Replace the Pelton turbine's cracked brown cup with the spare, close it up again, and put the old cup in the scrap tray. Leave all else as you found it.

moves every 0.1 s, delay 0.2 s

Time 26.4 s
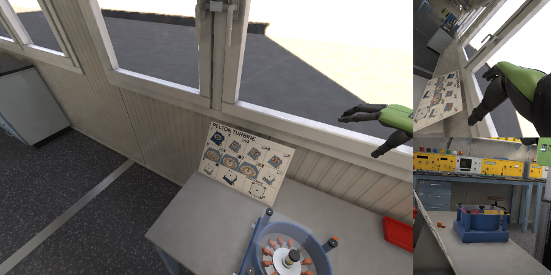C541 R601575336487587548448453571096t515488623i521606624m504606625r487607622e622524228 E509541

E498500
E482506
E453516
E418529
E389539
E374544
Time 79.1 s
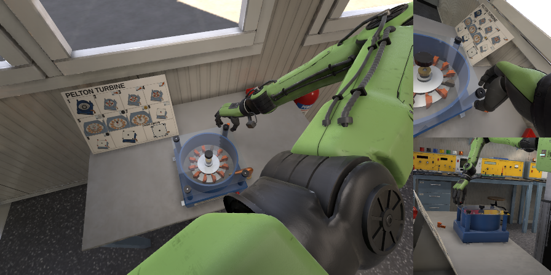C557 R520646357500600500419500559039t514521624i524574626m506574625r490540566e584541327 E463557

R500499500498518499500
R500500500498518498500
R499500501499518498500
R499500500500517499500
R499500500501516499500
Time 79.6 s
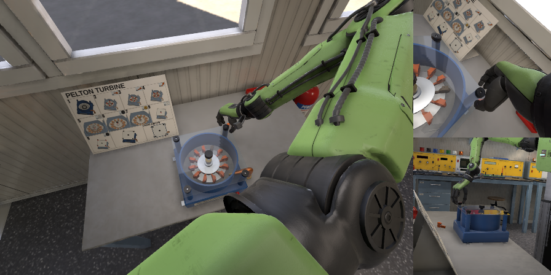C557 R520646357502600496444504583039t514521624i524574626m506574625r490540566e576536332 E463557

R500500499502514500500
R500500499502513500500
R500500499502512501500
R499500499502510501500
hold
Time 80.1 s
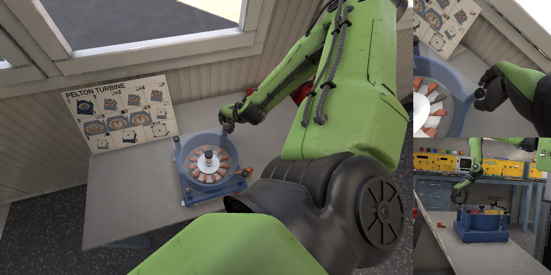C557 R520646358500600499467501594039t514521624i524574626m506574625r490540566e566534337 E463557

hold
R501500500500500500500
Rt501504500i500493499m500495500
R500500500
Ri500494500m500495500
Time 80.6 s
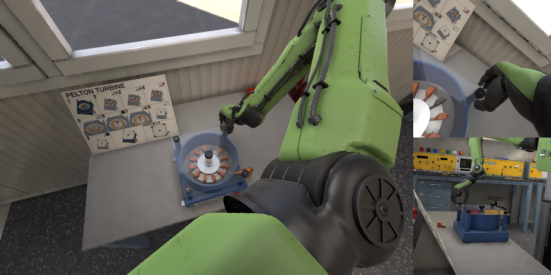C557 R520646357500600500472500596037t515521624i524573626m506573625r490540566e564533338 E463557

Rt500503500i500496500m500495500
Rt500503500i500496500m500495500
R500500500t500503500i500494500m500495500
Rt500503500i500495500m500495500
Rt500504501i500501500m500499500
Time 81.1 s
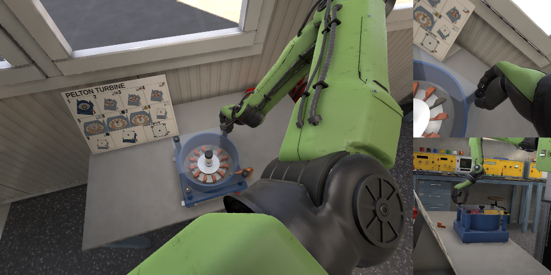C557 R520646358500600500472500596023t515526624i524564626m506565626r490540566e564533338 E463557

Rt500504500
Rt500503499i499495499m500496499
Rt501510497i499490498m500491497r500500498
Rt501517494i498487496m499487495r500500497
R500500499500498500500t502519494i498488496
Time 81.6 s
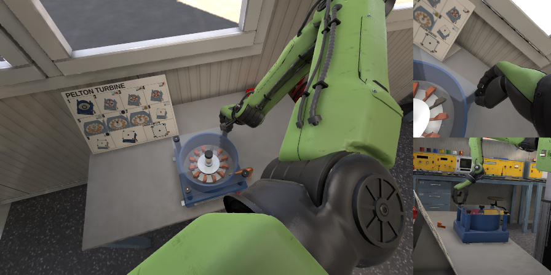C557 R520646358500600500472500596019t515529624i524563626m507564626r490540566e564533338 E463557

R500500499499494499500t502521493i498488496m499488495r500500497
R499499499498491499500t501520493r500500497
R499499499498488499500
R499499499498486500500r500501497
R500499499499485500500
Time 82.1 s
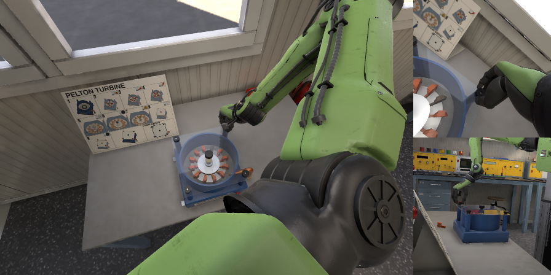C557 R520646357501600498461503592017t516530624i524562626m506562625r490540561e568534336 E463557

R500499499499484501500
R500500499500483501500i498487496r500501497
R500500499501482502500
R500500499502481502500
R500500499502481501500
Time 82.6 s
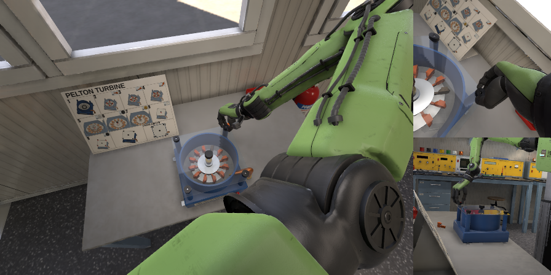C557 R520646357501600497436503576017t516530624i524562626m506562625r490542557e580538330 E463557

R500500499502481500500
R500500499501480500500
R500499500500480500500
R500498500500481500500
R500498500500482499500
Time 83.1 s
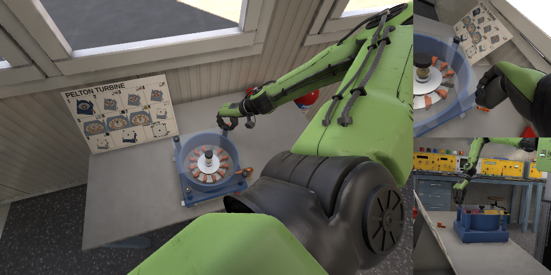C557 R520646357500600500415500552017t515530624i524561626m506562625r490542556e584540327 E463557

R500497499501483498500
R500497499502484498500
R500497499502484498500
R500497499502485497500
R499497499501487497500
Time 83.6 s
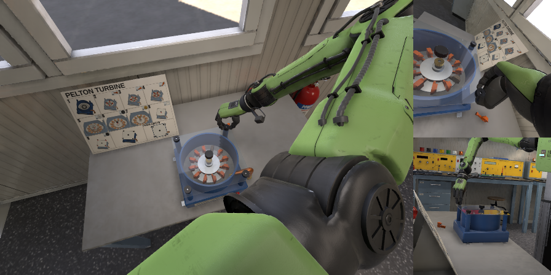C557 R521646356502600502403501523017t515530624i524562626m506562626r490542556e581538329 E463557

R499497500501489497500
R499497500501493498500
hold
R499497500500499500500t501518494i497485495r500501500
hold
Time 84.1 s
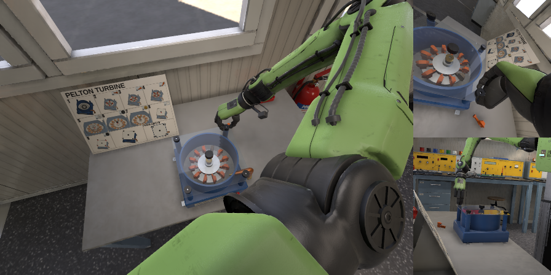C557 R521645356506600504400505504017t515531624i525563626m506563626r490542556e575535332 E463557

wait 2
Rt501509498i498492498m500493498
Rt500501500i501500500m500499500
Rt500499500i500501500m500501500
Rt500497499i500502499m500502499
Rt500496500i499503500m500503499
Rt500492500i500510499m500508499r500499502
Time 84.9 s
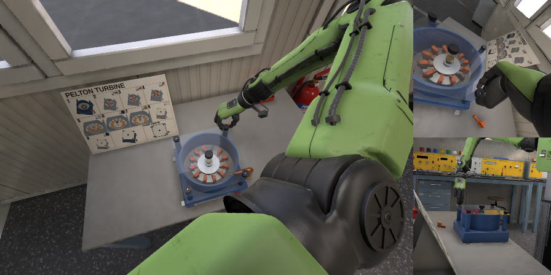C557 R520645357505600504400505503021t515529624i525564627m505565627r490543556e574534333 E463557

R500500500t500493501i499510500m500509499r500498506
Ri499506499m501506499r500497507
Rt500497500m501501499r500498506
Rr500500504
R500500500500502500500
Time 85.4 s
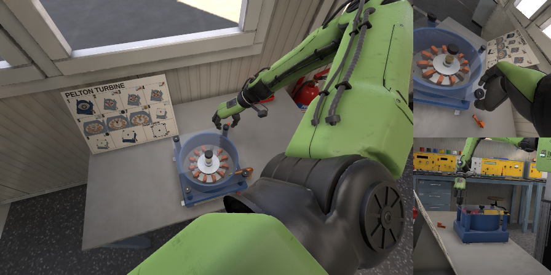C557 R520645357505600504400505503038t515521624i524574626m506575625r490540562e574534333 E463557

R500501500500506501500r500500502
R500501500500510501500
R500501500499512502500i500499500
R500501500499513502500
R500501500499515502500
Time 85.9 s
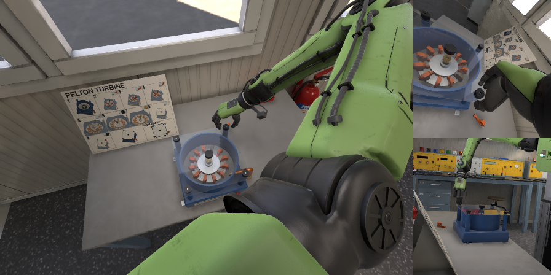C557 R520645357505600504401504513039t515520624i523574625m507574625r490540566e577536331 E463557

R500502500498516502500
R500502500499517502500
R500502500499518502500
R500501499499518501500
R500500499499519500500
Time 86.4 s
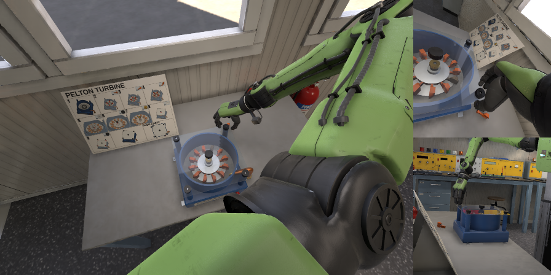C557 R520646357501600500409501541039t515520624i523573625m507574625r490540566e582539328 E463557

R500500500499519500500
R500500500499519500500
R500500500499519499500
R499499500499518498500
R499500500499518498500
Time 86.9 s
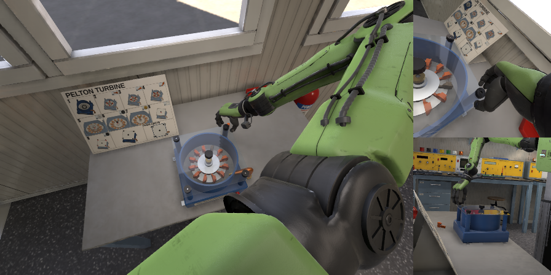C557 R520646357500600498428502570039t515520624i523573625m507574625r490540566e581539329 E463557

R499500500500517499500
R499500500501517499500
R500500499501515500500
R500500500502514500500
R500500500502513501500
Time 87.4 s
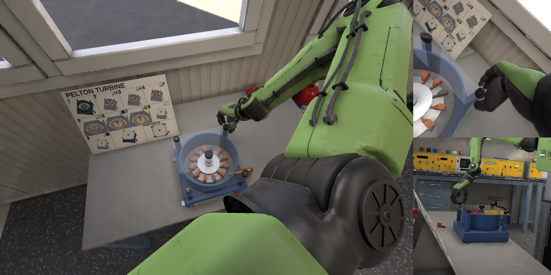C557 R520646358502600497454503589039t515520624i523573625m507574625r490540566e571534335 E463557

R499500499502511501500
R499500499502508501500
hold
hold
hold
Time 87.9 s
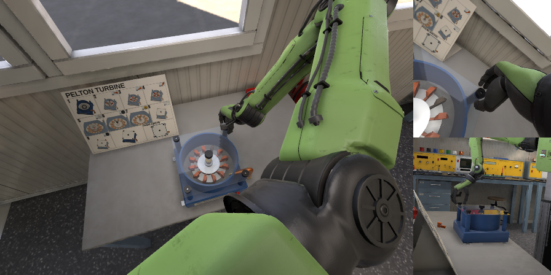C557 R520646358500600500472500596039t515520624i523573625m507574625r490540566e563533338 E463557

Rt500504500i500496500m500495500
hold
Ri500495500m500495500
Rt500503500i500495500m500495500
Rt500503500i500495500m500495500
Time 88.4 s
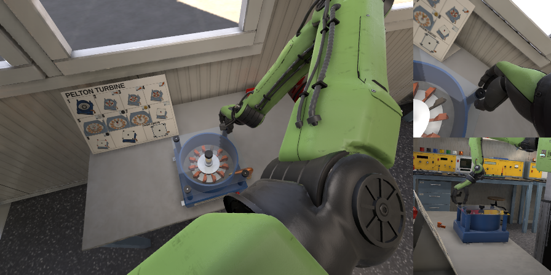C557 R520646358500600500472500596031t515523624i523570625m506569625r490540566e563533339 E463557

Rt500503500i500495500m500495500
Rt500503500i500495500m500495500
Rt500503500i500495500m500501500
Rt500504501i500501500m500501500
Rt500503500i500498499m500497499
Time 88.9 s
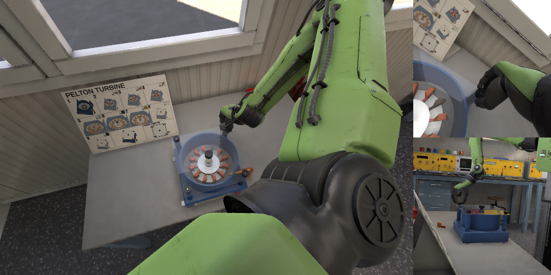C557 R520646358500600500472500596022t515527624i524563626m507564626r490540566e563533338 E463557

Rt501510497i499494498m499492498r500501498
Rt502513495i499490497m499490496r500500497
R500500500499498500500m500492497r500500497
R500500500499494499500t501514496i499490497m500491497r500500497
R500499499498490499500t501515496r500500497
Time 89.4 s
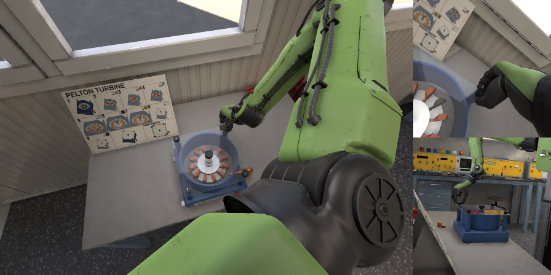C557 R520646358500600500472500596018t515529624i524562625m506563625r490541564e563533338 E463557

R500499499498488499500t501516496r500500497
R500500499498486499500t501518495i498490497r500500497
R500500499498485500500t501520494i497489497m500490496r500501497
R500500499499484501500i497488496r500501497
R500500499500483501500t501520493
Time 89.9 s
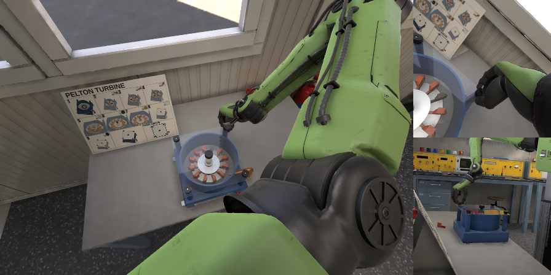C557 R520646358502600497453504588017t516529624i525561625m506562625r490540559e573535334 E463557

R500500499500482501500r500501498
R500500499501481502500
R500500499502481501500
R500500499502481501500
R500500499501480500500
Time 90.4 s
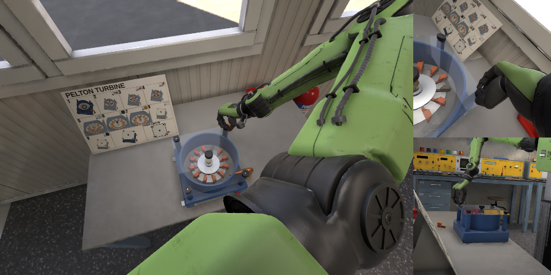C557 R520646357501600498428502569017t515530624i524561625m507562625r490542556e582539328 E463557

R500500499501480500500
R500499499501481499500
R500498499501482499500
R500498499501483498500
R500497499501484498500
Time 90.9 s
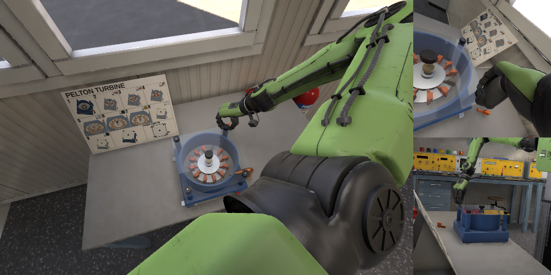C557 R520646357501600501408501540017t515530624i524561626m507562626r490542556e582539328 E463557

R499497499501484497500
R499497499501485497500t501519494m499488495r500501500
R499497499501487498500
R499497499501489498500
R499497499501492498500
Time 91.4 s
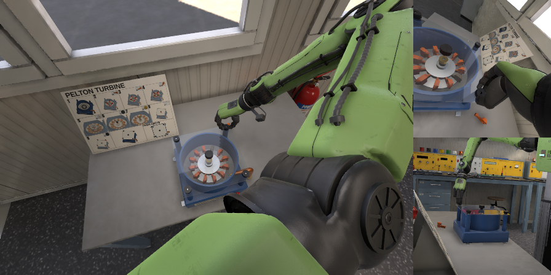C557 R521646356505600503401504512017t515530624i524562626m506563626r490543556e577536331 E463557

hold
hold
Rt501514496i498490497m500490496
Rt500505499i499497499m500497499
Rt500499500i500501500m500501500
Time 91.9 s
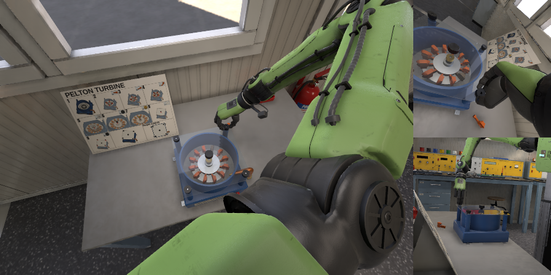C557 R521645356506600505400506503017t515531624i524562626m506563626r490543556e575534332 E463557

Rt500498500i500502500m500502500
Rt500497500i500503500m500503500
Rt500496500i500504500m500503499
Rt500492500i500509500m500509499r500498504
Rm500507499r500499505
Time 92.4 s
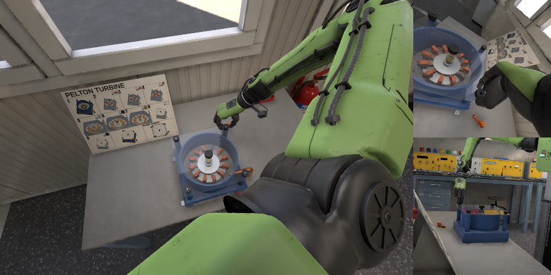C557 R520645357506600505400506503024t514527624i524565626m506567627r490543556e574534333 E463557

Rr500499505
Rr500499506
hold
Rt501500500r500499504
R500499500500501500500
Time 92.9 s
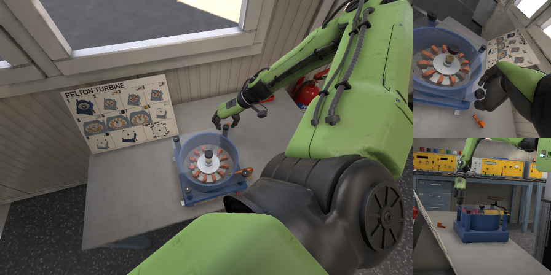C557 R520645357506600505400506503039t514520624i524574626m506574626r490541563e574534333 E463557

R500500500500504501500
R500500500500508502500
R500501500499511502500
R501501500498512502500
R501501500499514502500
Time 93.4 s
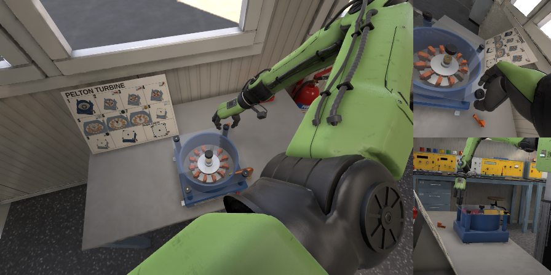C557 R520645357504600504401504511039t515520624i524574626m506574626r490540566e577535332 E463557

R500501500499516502500
R500501500499517502500
R500502500499517502500
R500502500499518501500
R500501501499519501500
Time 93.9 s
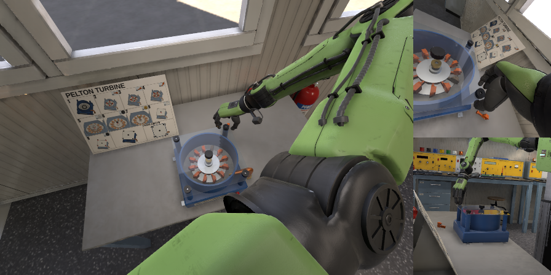C557 R520646357502600501406501535039t515520624i524574626m506574626r490540566e581538329 E463557

R499500500499519500500
R500500500499519500500
R500500500499519499500
R499500500498518499500
R499500500499518498500
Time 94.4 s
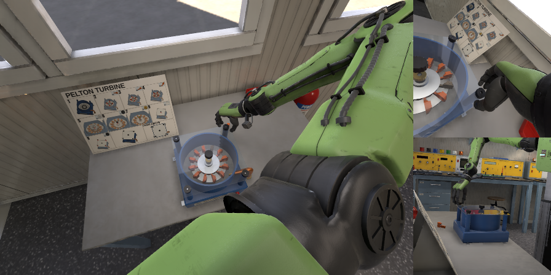C557 R520646357500600498426501567039t515520624i524574626m506574626r490540566e582539329 E463557

R499500500500518498500
R499500499500517499500
R499500500501516500500
R500500500502514500500
R500500499502513500500
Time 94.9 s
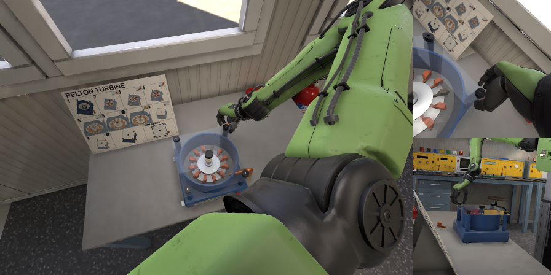C557 R520646357501600496452504588039t515520624i524574626m506574626r490540566e572535335 E463557

R500500499502512501500
R500500499502510501500
hold
R500500500501502500500
R500500500
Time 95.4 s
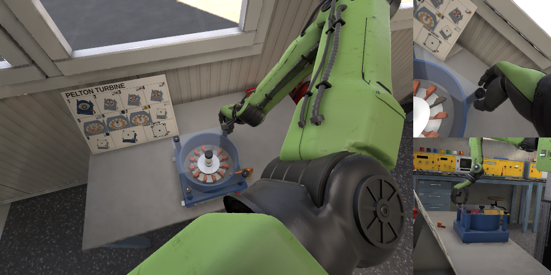C557 R520646358500600500471500596039t515520624i524574626m506574626r490540566e564533338 E463557

R500500500500500500500t500505500i499493499m500494499
hold
Ri500493500m500495500
Rt500504500i500495500m500496500
Ri500495500m500496500
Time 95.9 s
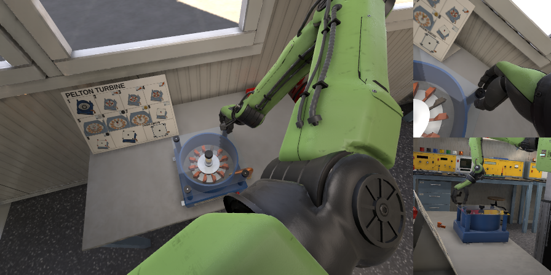C557 R520646358500600500472500596029t515524624i523568625m506569625r490540566e564533338 E463557

Rt500504500i500494500m500495500
Rt500504500i500499500m500495500
Rt500504500m500495500
R500500499499498500500t500503499i499496499m500499499
R499500499499494499500t500510497i499491498m500496498r500500498
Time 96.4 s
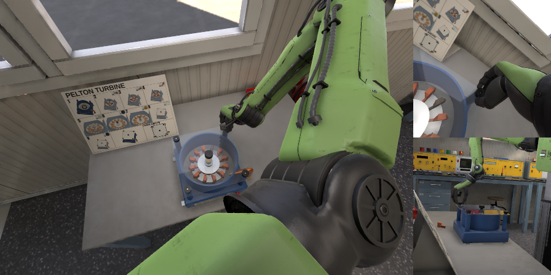C557 R520646358500600500472500596021t515528625i524564626m506563626r490540566e564533338 E463557

R499500500498490499500t501515496i499489497m500493497r500500497
R500500500498488499500t501514496
R500500500498486499500t501515496r500500497
R500500499498485500500r500500497
R500500499499484501500t501517495i498490497m499493497
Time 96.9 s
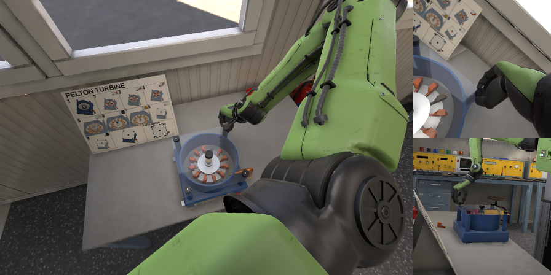C557 R520646358502600497458503591018t515530624i525562626m506562625r490540563e570534335 E463557

R501500499500483501500t502515496r500500497
R500500499501482501500t502516495
R500500499501481502500t502518494i497488496m500492497r500501497
R500500499502481502500t502520493i497487496m500491496
R500500500502481501500t501514496i498490497m501494498r500501498
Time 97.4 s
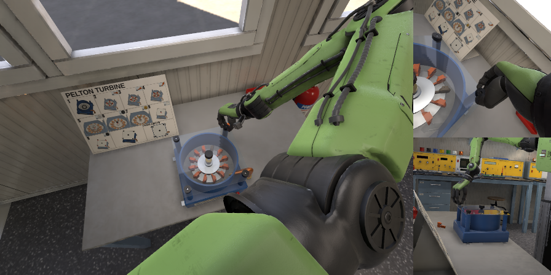C557 R520646357501600497433503574017t515530624i525562626m505562625r490540559e581539329 E463557

R500500500501481500500r500501499
R500500500501481499500t501513496r500501499
R500499500501481499500r500501499
R500499499501482499500r500501499
R500498499501483498500t501515496m499493497
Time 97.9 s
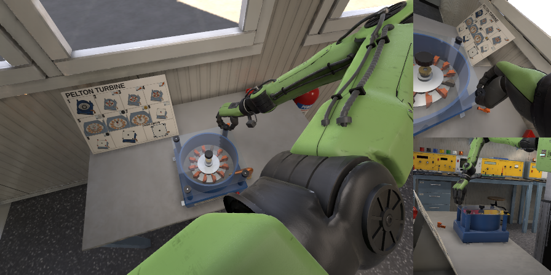C557 R520646357501600500411501546018t516530624i524562626m507563625r490542556e582539328 E463557

R499497499501484498500t501517495i498488496m499491496
R499497499501484498500t501519494i498487496m499490496
R499497499501486498500t501520493i497486495m500490495
R499497499502487497500t502519493
R499497499502489497500
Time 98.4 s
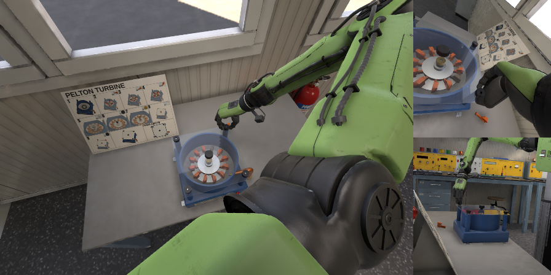C557 R521645356503600503401503517017t515531624i525562626m506563626r490543555e578536331 E463557

R499497499501492498500
hold
hold
Rt501514496i498489497m500492497
Rt500505499i499496499m500497499
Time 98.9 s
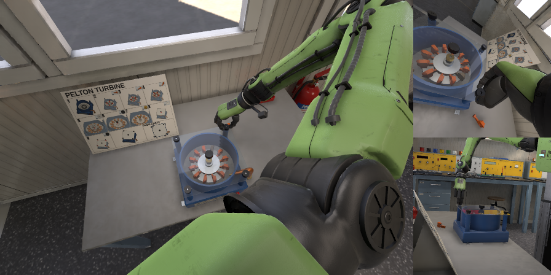C557 R521645356506600505400506503017t516531624i524563626m506563625r490543555e575534332 E463557

Rt500499500i500501500m500501500
Rt500498500i500502500m500502500
Rt500497499i500503499m500503499
Rt500496499i500504499m500503499
Rt500491500i500509499m500509499r500498504
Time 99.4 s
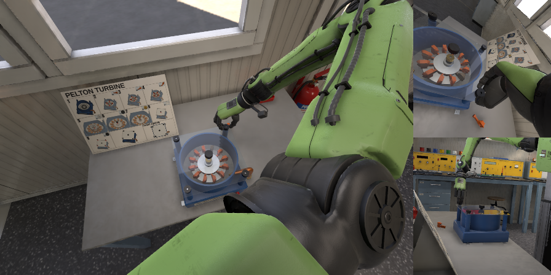C557 R520645356506600505400506503022t515529624i524565626m506566626r490543555e574534333 E463557

Rm500507500r500499505
Rt500495501i500504500m500504500r500500507
Rr500499506
R500500500500501500500r500499505
R500500500500504501500r500499503
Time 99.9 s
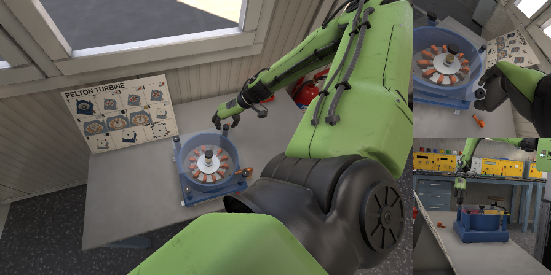C557 R520645357506600505400506503039t515520624i524574625m506574625r490542563e574534333 E463557

R500500500499508502500
R501500500499511502500
R501501500498513502500
R500501500498514502500
R499502500499515503500
